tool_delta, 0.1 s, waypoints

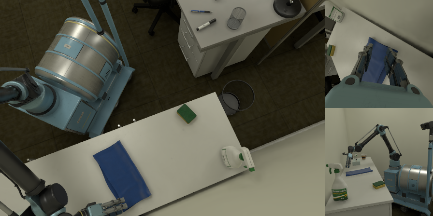R -193 1006 -214, 70 71 10, -52 60 -61, 42. Camera 1099, 0 97 24, 100 0 0

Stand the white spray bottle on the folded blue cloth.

R510400522486518494507
